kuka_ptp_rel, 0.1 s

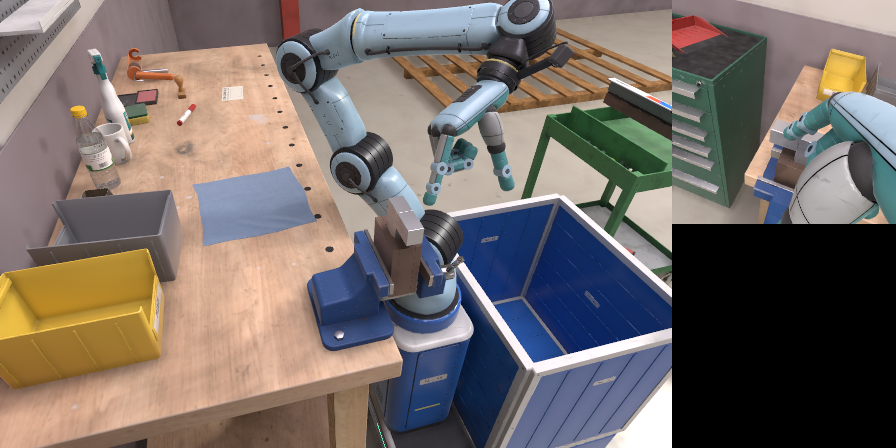R joints -133 -49 6 122 134 -106 -52, 307 192 253, 1 43 -90, 100 3 3, 78, tips 18 -13 147, 25 124 148, 7 42 86, -10 39 80, -23 40 74. Camera 636 685 639, -18 -75 -63, -97 25 -2

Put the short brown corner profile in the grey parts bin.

PTP_REL {A1 0.90, A2 -0.35, A3 -0.15, A4 0.10, A5 -0.06, A6 0.54, A7 -1.28}
